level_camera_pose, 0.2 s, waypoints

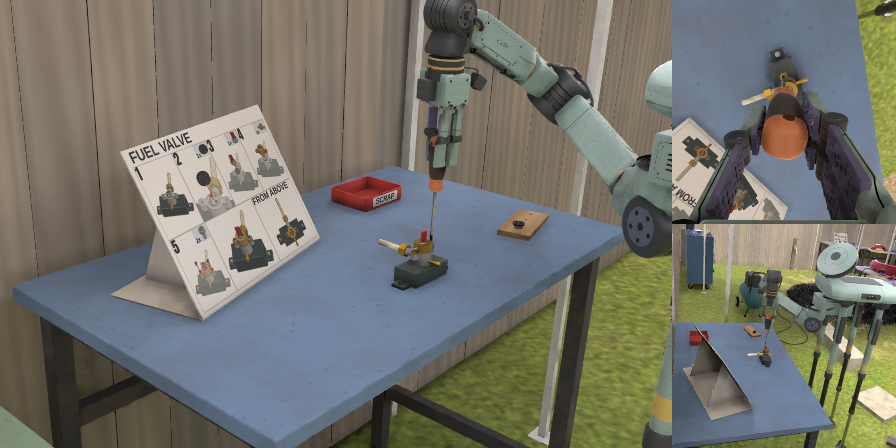R 197 394 1427, 0 100 0, 47 0 -88, 32. Base. Camera 631, 1 35 94, 100 -3 0
R549599607500600500547500412032 B500500500

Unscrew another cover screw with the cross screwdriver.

R549598607500600500543500410000
